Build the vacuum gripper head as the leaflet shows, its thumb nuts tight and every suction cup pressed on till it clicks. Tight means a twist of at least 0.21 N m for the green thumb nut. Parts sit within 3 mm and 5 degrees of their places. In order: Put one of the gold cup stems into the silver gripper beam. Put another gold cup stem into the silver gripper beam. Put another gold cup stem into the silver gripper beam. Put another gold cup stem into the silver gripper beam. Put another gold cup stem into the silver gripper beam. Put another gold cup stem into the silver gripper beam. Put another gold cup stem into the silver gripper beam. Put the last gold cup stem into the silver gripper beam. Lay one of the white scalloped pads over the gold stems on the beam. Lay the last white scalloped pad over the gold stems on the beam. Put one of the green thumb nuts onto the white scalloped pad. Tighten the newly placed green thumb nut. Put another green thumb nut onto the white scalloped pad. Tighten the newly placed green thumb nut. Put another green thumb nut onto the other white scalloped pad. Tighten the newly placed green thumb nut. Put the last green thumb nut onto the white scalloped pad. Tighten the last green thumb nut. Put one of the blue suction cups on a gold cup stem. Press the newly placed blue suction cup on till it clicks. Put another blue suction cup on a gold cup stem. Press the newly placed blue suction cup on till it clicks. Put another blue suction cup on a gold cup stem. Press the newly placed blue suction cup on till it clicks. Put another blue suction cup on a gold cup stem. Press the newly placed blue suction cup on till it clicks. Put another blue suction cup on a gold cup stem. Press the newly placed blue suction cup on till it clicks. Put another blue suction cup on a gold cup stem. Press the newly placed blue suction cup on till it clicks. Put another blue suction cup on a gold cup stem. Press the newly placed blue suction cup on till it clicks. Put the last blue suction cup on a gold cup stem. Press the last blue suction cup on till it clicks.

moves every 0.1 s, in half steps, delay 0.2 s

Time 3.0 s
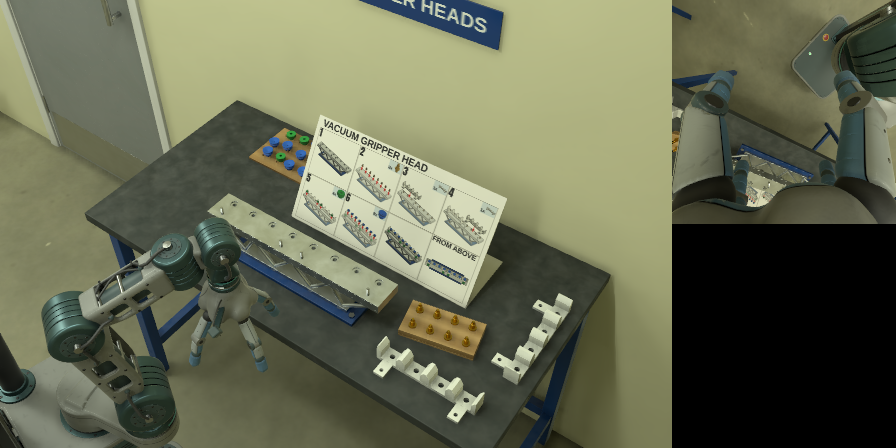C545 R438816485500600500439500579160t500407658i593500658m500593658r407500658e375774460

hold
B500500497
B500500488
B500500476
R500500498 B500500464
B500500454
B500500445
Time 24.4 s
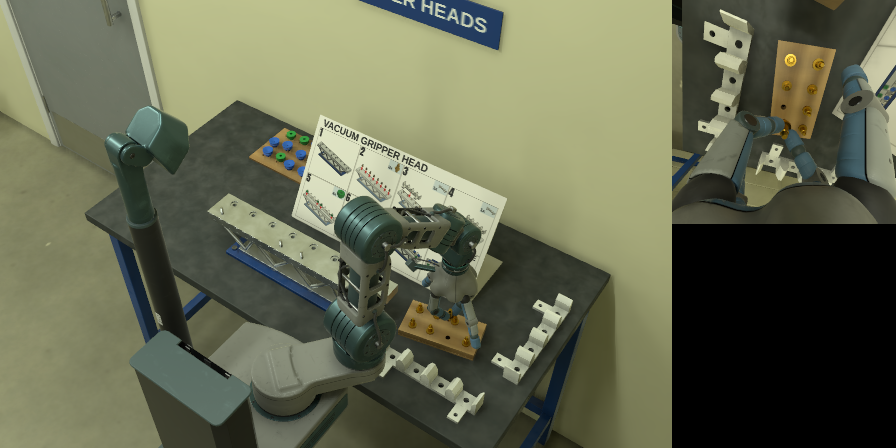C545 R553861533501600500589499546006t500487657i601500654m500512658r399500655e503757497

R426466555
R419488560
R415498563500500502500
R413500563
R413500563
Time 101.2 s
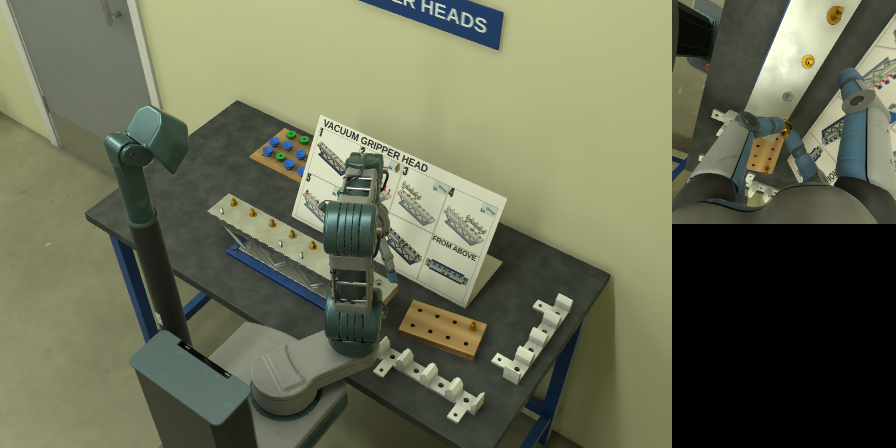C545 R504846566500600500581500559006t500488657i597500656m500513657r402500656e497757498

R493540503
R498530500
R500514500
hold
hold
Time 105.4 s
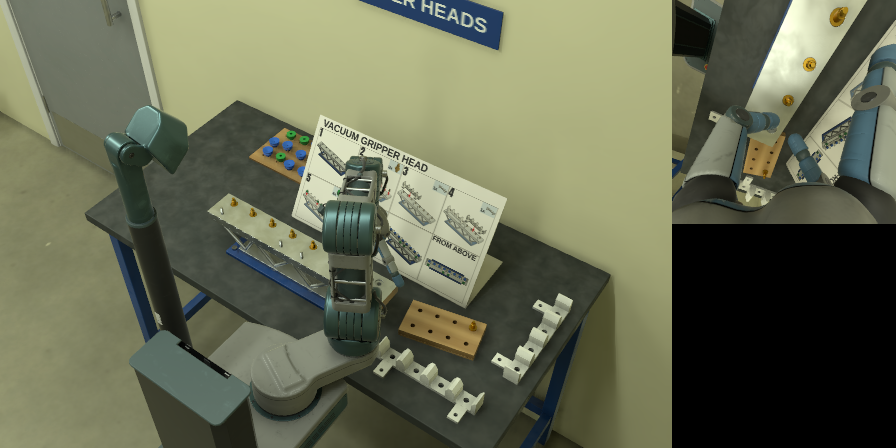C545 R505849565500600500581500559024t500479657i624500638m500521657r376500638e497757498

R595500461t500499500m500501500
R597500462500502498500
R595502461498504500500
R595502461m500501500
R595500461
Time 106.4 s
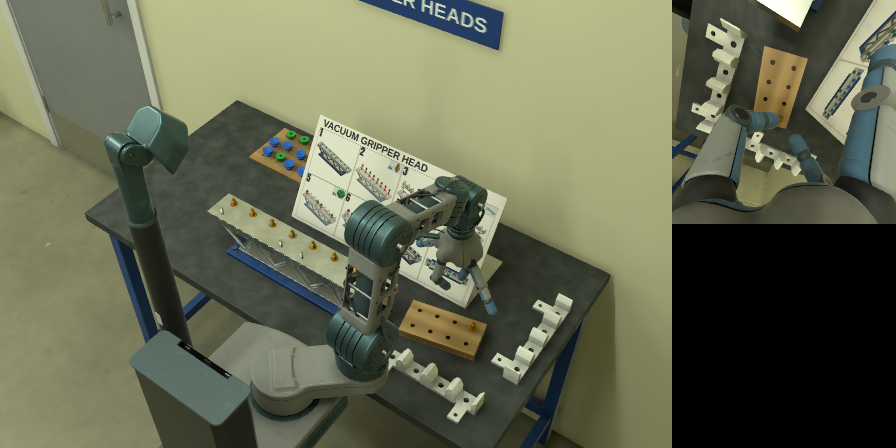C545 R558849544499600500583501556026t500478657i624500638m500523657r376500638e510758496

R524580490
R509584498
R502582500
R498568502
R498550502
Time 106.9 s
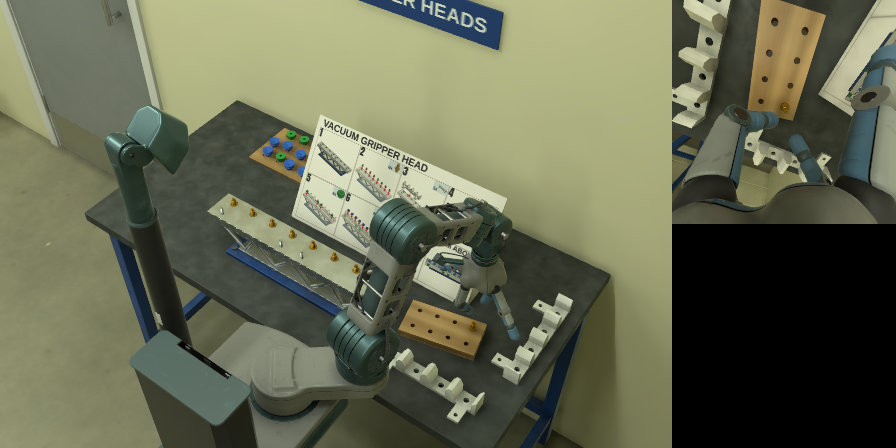C545 R569866539499600500583501555027t500477657i624500638m500523657r376500638e522762501

R498536502t500503499i499500501m500495498r501500501
R498532500t500499500i500500499m500501500r500500499
R498530500t500502499i499500501m500496498r501500500
R498526500t500505498i496500504m500491497r504500503
R500516500t500510496i493500506m500485493r506500505
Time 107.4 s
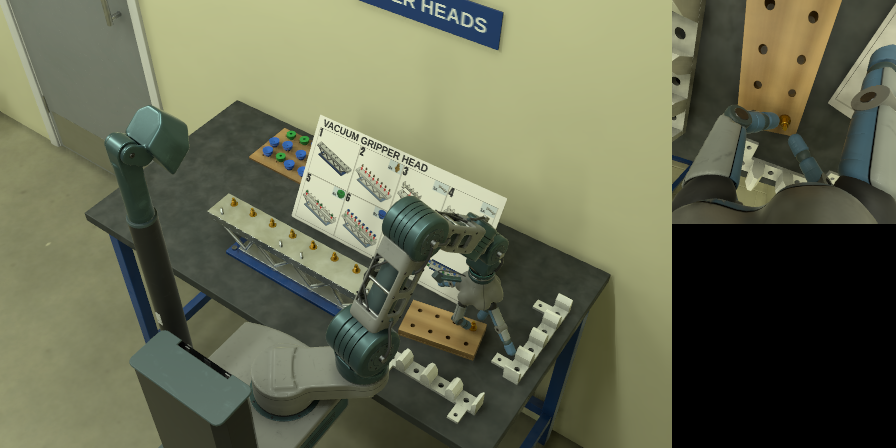C545 R569879539500600500583500555024t500478657i623500639m500521656r377500639e527765506

Rm500487494r506500505
Rt500495503i504500497m500507504r496500497
Rt500492504m500512506r495500496
Rt500492504m500513506r495500496
Rt500498501m500506502r498500498
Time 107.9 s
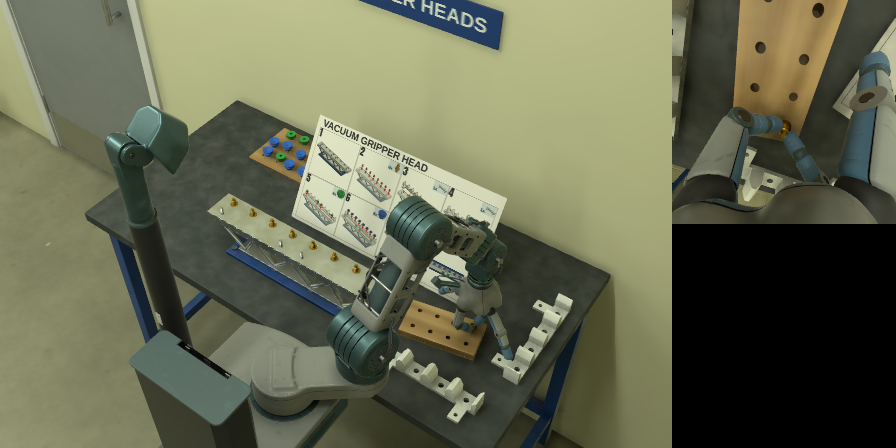C545 R569883539500600500583500555010t500484655i618500643m500513653r381500643e529767507

Rm500501500
Rt500506499m500493499
Rm500494500
Rt500506500m500494500
Rt500505500m500495500
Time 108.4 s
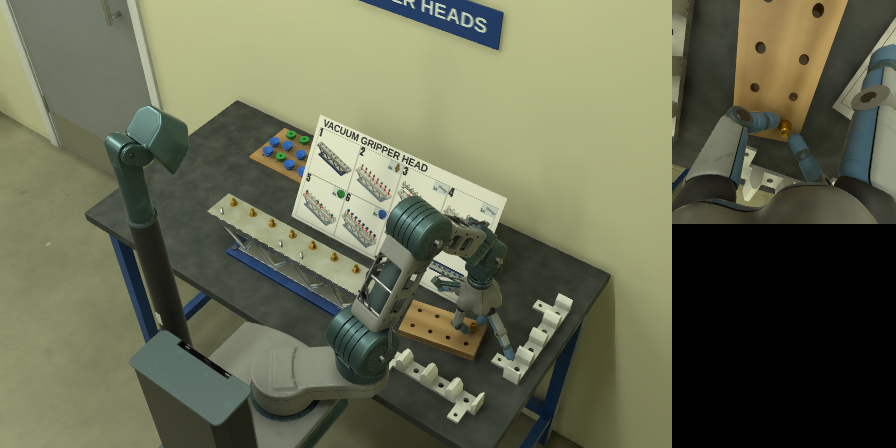C545 R569883539500600500583500555022t500480658i624500638m500521658r376500638e529767507

Rt500505500m500494500
Rt500505500m500494500
Rt500505500m500494500
Rt500504498i499500500m500493496r501500501
Rt500508495i496500503m500487492r504500504
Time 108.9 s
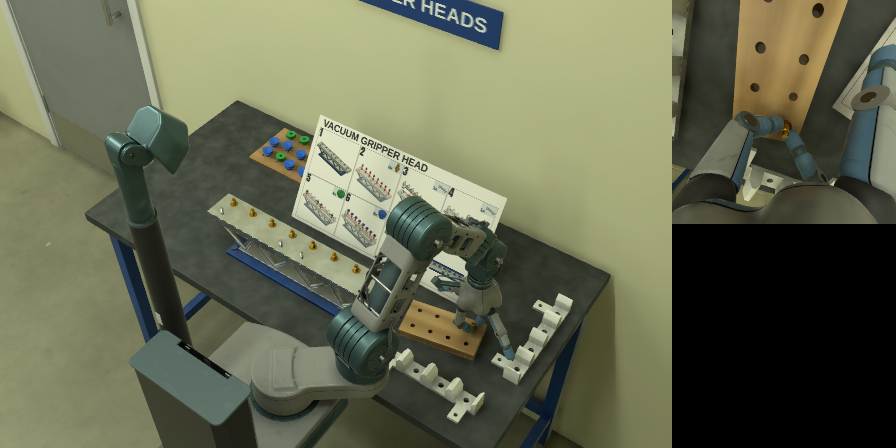C545 R569883539500600500583500555009t500486658i624500638m500514659r376500638e529767507

Rt500512492i493500506m500481487r507500506
Rt500511493i493500505m500482489
Rt500512493i493500505m500481489r507500505
Rt500512494i493500505r507500505
Ri493500505r507500505
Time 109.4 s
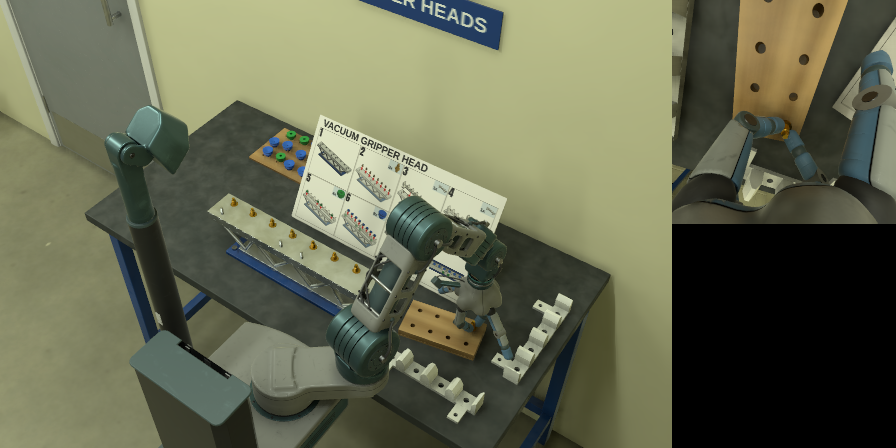C545 R569883539500600500583500555006t500488657i617500644m500513657r383500644e529767507

Ri493500505r507500505
R500498500i493500505r507500505
R500492500i493500504r507500504e498500491
R500484502i493500504r507500504e494498489
R500478500i492500504r506500503
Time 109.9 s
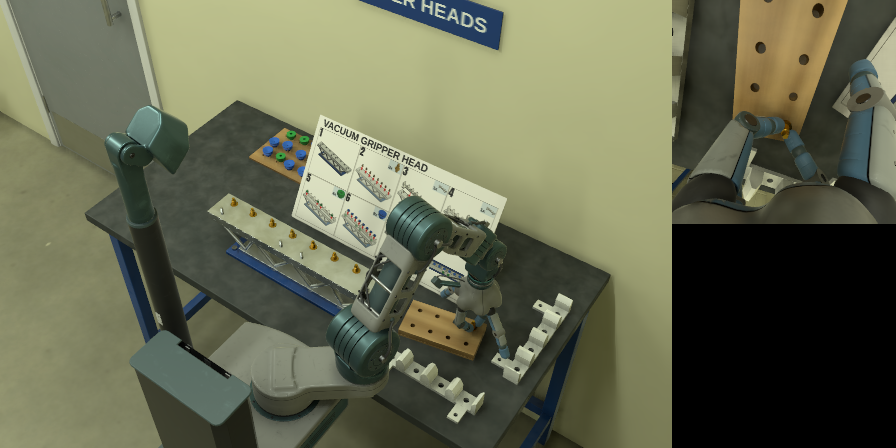C545 R569882539500600500583500555006t500488657i607500651m500513657r392500651e529767507

R500476500r506500503
R500472502
R500466500t500508496i497500502m500486493r504500502
R500448500t500505498i498500501m500491496
R500428500i500500501r501500500
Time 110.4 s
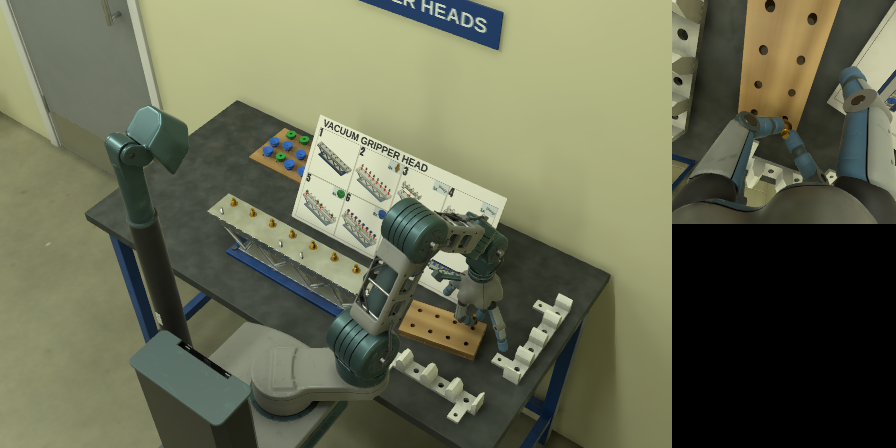C545 R569876539500600500583500555006t500488657i599500655m500513657r401500655e526765504

R500410500i501500500m500489495
R496404501t500507496m500487493
R480408506500502502500t500509495i501500499m500486492
R459420514500504502500t500510495m500484491
R432448524498508500500t500511494m500483490
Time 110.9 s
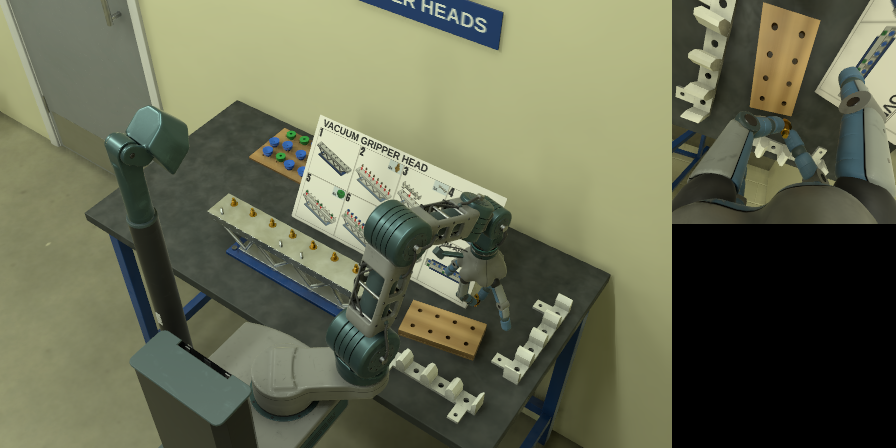C545 R568855539500600501583499555007t500487657i599500656m500513658r402500655e518760498

R413478530498510500500t500512494i498500500m500481489
R402494532500512502500i498500501r501500501
R402498532500512502500
R402498532500512502500e470498486
R402500534500512502500
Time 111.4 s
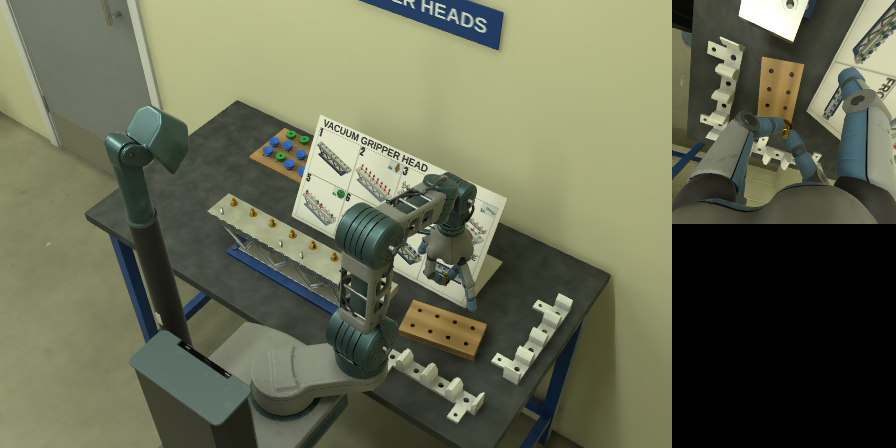C545 R548846546501600500588499548006t500488657i598500656m500513658r402500656e505757494

R404500532500510502500
R406500533500510502500
R413502528500510502500
R424506524500510502500
R448518516
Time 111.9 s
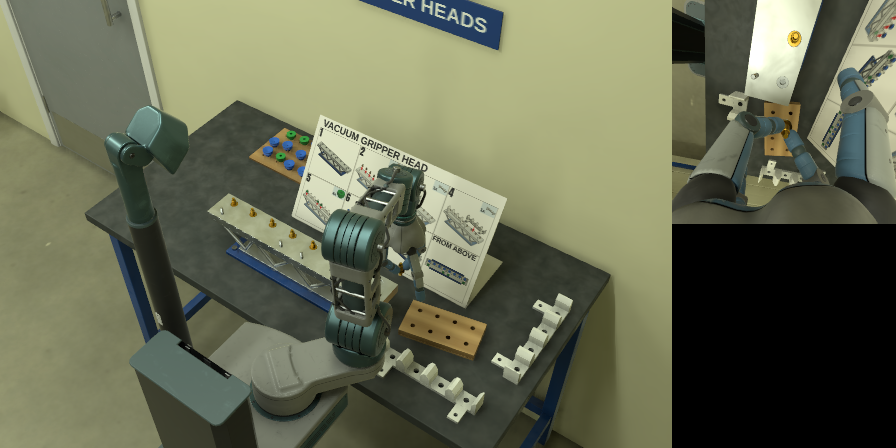C545 R523846554501600500592500539006t500488657i597500656m500513657r403500656e498757491

R471532511
R489540504
R498536500502500500500
R500522498
hold
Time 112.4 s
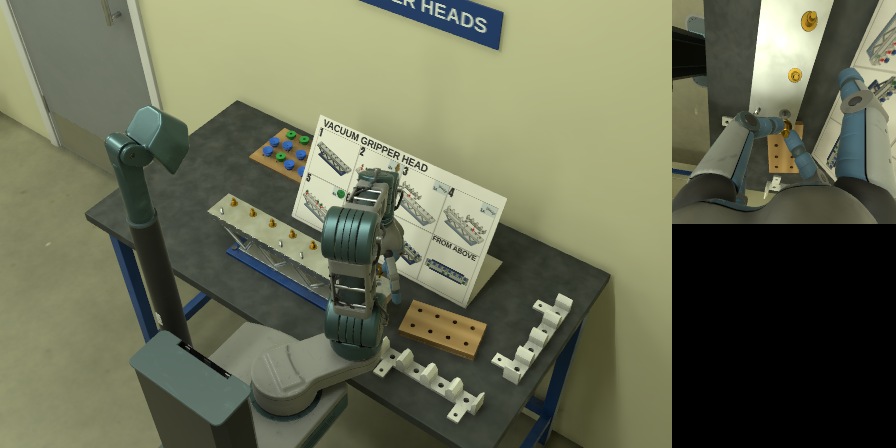C545 R513852557500600499594500535006t500488657i597500656m500513657r403500656e497757494

Rt500509495m500483491
Rt500506497i499500500m500489494
Rt500505498i501500500m500491495r499500499
Ri502500499r498500499
hold
R500504502i502500499r498500499
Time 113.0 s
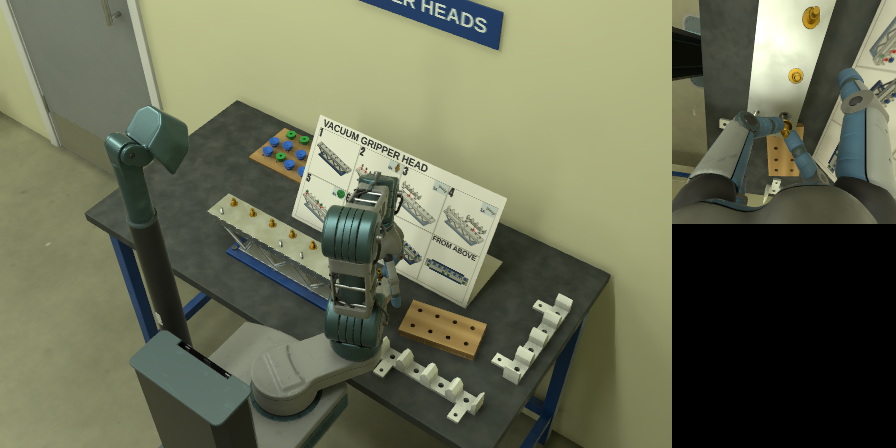C545 R513855557500600500594500535007t500487657i597500656m500513658r403500656e497757495

R498508502
R498512502
R498510500
R500510500
R500510500
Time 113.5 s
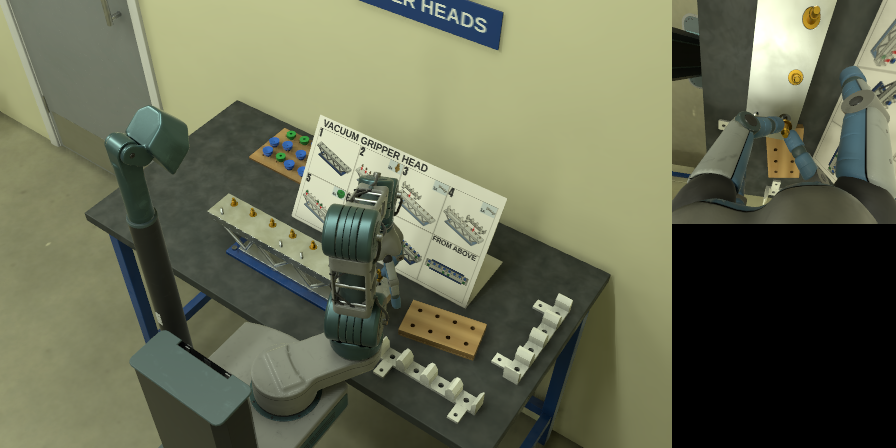C545 R513856558500600500594500535007t500487658i600500655m500513657r401500655e497757496

R500510500
R500510500
R500510500
R500512500
R500510500
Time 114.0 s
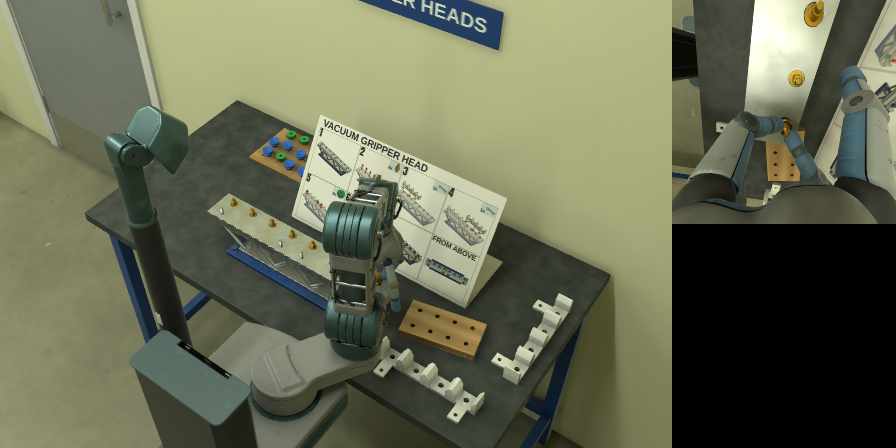C545 R513859558500600500594500535007t500487658i600500655m500513657r401500655e497757497

hold
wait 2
Rt500503499m500495498
Rt500499500m500499500
Rt500498500m500502500
Rt500496500m500504500
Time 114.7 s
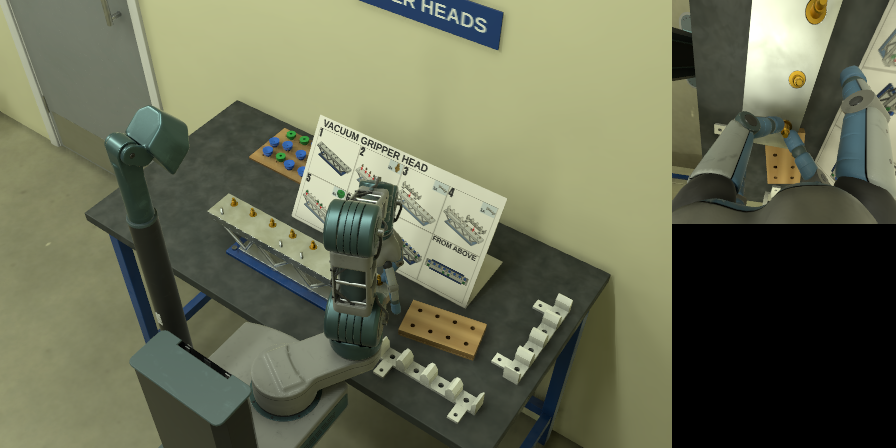C545 R513861558500600500594500535007t500487658i600500655m500513658r401500655e498757499

Rt500493499i507500496m500508499r493500496
Ri515500491r484500491
Rt500496500i515500491m500504500r482500489
Ri514500490r484500489
Ri511500491
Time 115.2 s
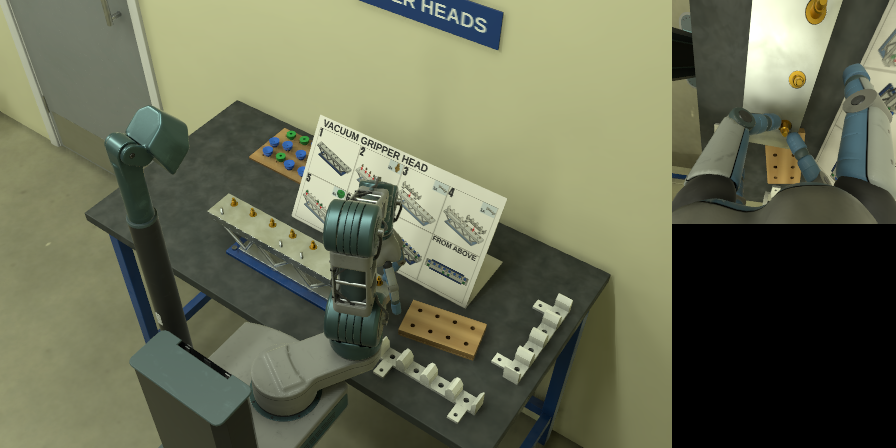C545 R513861558500600500594500535021t500480657i605500652m500520657r395500652e498757499

Ri508500493r494500494
Ri506500495r496500496
Rr497500497
hold
R500498500
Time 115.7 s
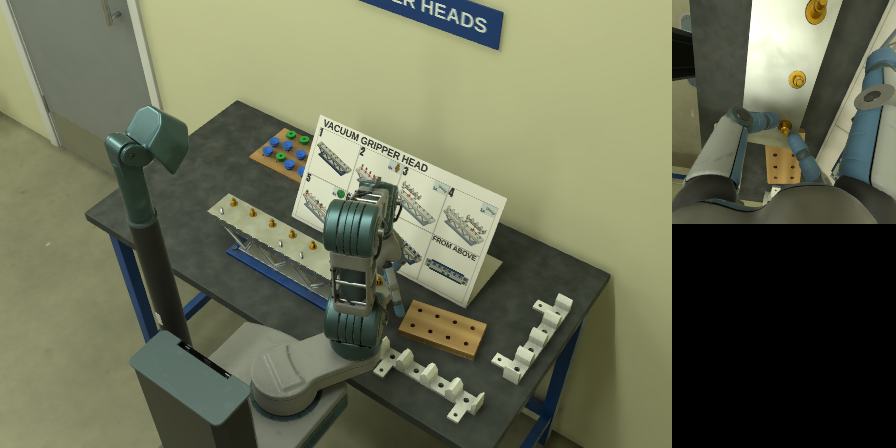C545 R513861558500600500594500535024t500479658i623500639m500521658r378500640e498757499

R500482500
R500462500
R501444496
R504440491500504500500t500498500m500502500
R516460472500516500500
R528484452498530500500t500496500m500505500
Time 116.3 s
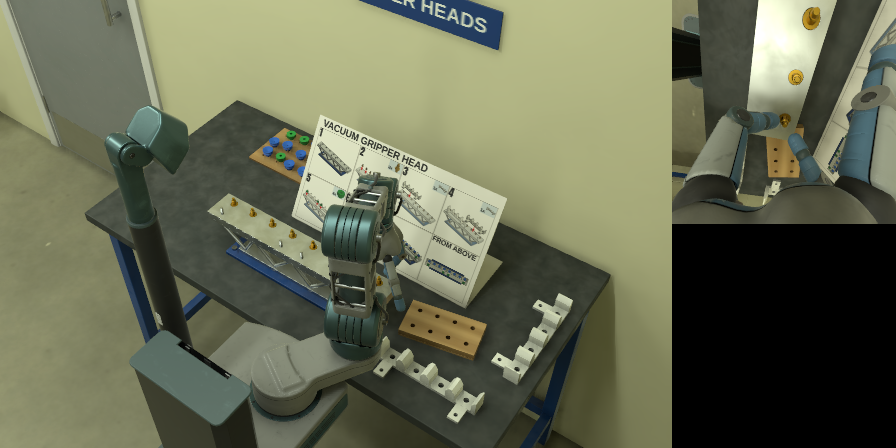C545 R513855557500600500594500535024t500479658i624500638m500521658r376500639e497757494

R534498439498536502500e497504455
R535504437500538502500t500495500m500505500
R535506435500538500500
R535506437498538500500t500495500m500505500
R536504438498538500500
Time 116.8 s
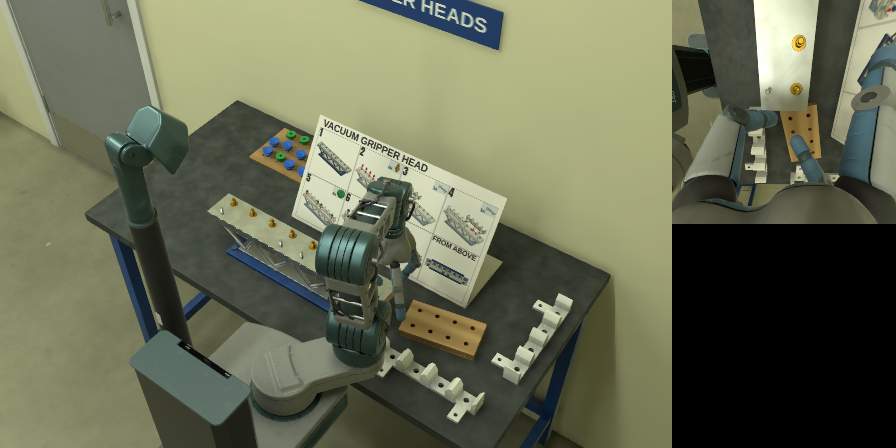C545 R519849545500600500599500511033t500474658i624500638m500526658r376500639e495758482

R537504436500538500500t500495500m500505500e495500462
R535506435500538500500e504496460
R535506435500538500500t500495500m500505500e505494464
R536506438498538500500e500496467
R535504437498536500500t500496500m500505500e500496469
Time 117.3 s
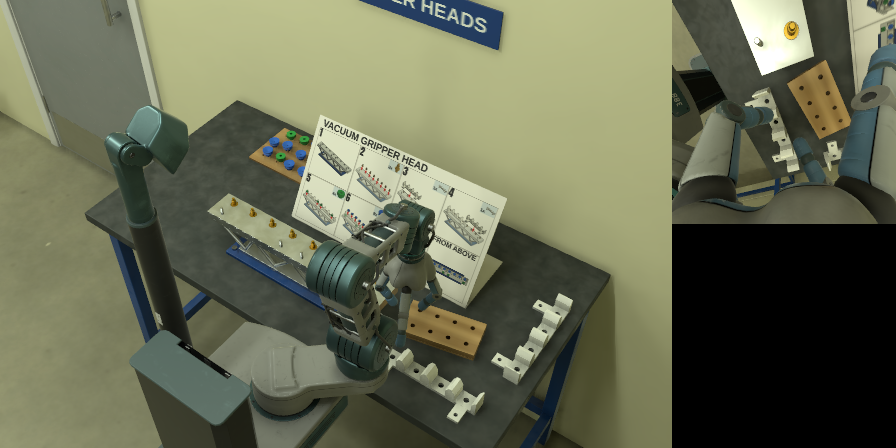C545 R529850529500600500597500476046t500467658i624500638m500532658r376500639e492759472

R534504439500534500500t500496500m500505500e495498475
R531504443500532500500
R525504456500526500500
R516502470498518498500
R507500485498510498500
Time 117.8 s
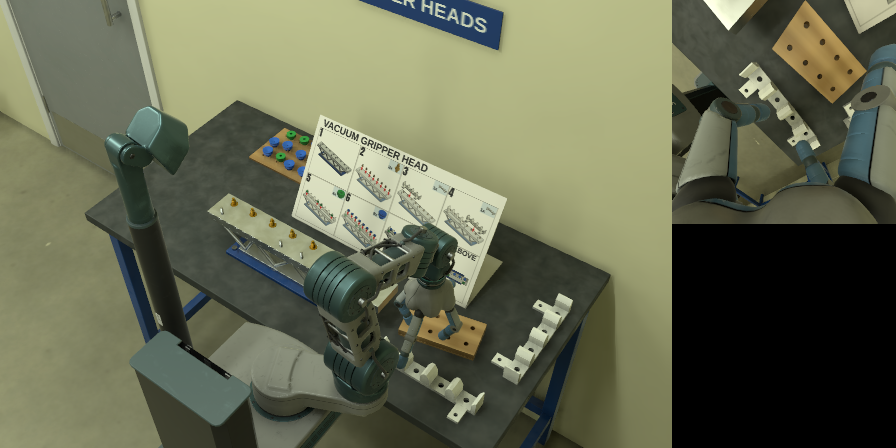C545 R538852513499600500584501446058t500461658i624500638m500539658r376500639e491758465

hold
hold
hold
hold
hold
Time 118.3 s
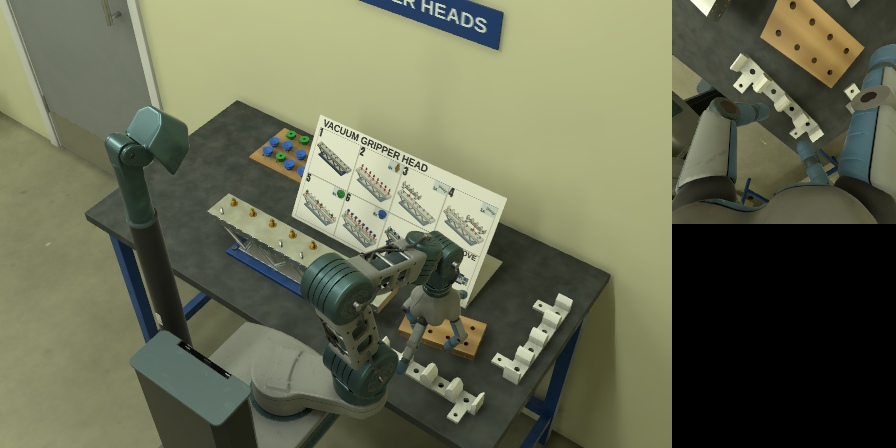C545 R540852509500600500579500439060t500461658i624500638m500540658r376500639e490758464

R502500502
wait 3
Rt500499500
Rt500492502i496500503m500508502r504500503
Rt500476504i486500510m500525504r513500510
Rt500458502i476500516m500540503r523500516
Rt500457498i474500515m500541499r526500515
